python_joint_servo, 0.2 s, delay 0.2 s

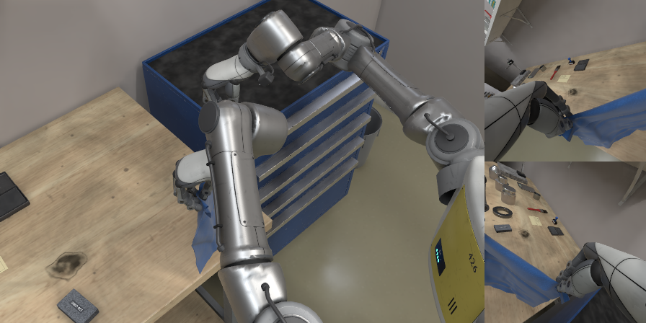R joints 59 75 -24 126 73 -99 65, 590 -333 1185, 1 5 -100, 99 -14 0, 0, tips 17 42 136, 26 53 135, 7 54 137, -11 51 132. L joints 101 25 -56 80 -117 100 -106, 617 -109 1176, 0 -3 -100, -100 -7 0, 0, tips 18 -45 134, 25 -59 135, 6 -58 136, -11 -53 131. Torso joints 699. Camera 518 481 1964, 2 -65 -76, -100 -4 1
right.servo_j([1.030, 1.315, -0.426, 2.195, 1.278, -1.726, 1.131])
right.gripper.move(0.000)
right.move_thumb(0.017, 0.042, 0.136)
right.move_index(0.026, 0.053, 0.135)
right.move_middle(0.007, 0.054, 0.137)
right.move_ring(-0.011, 0.051, 0.132)
left.servo_j([1.760, 0.435, -0.979, 1.397, -2.046, 1.750, -1.847])
left.gripper.move(0.000)
left.move_thumb(0.018, -0.045, 0.134)
left.move_index(0.025, -0.059, 0.135)
left.move_middle(0.006, -0.058, 0.136)
left.move_ring(-0.011, -0.053, 0.131)
torso.move(0.699)

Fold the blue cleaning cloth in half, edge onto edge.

right.servo_j([1.027, 1.312, -0.435, 2.198, 1.266, -1.725, 1.130])
right.move_thumb(0.019, 0.058, 0.130)
right.move_index(0.024, 0.046, 0.133)
right.move_middle(0.006, 0.048, 0.134)
right.move_ring(-0.011, 0.052, 0.131)
left.servo_j([1.725, 0.436, -0.974, 1.430, -2.075, 1.737, -1.825])
left.move_thumb(0.019, -0.055, 0.130)
left.move_index(0.024, -0.052, 0.133)
left.move_middle(0.006, -0.055, 0.133)
torso.move(0.696)
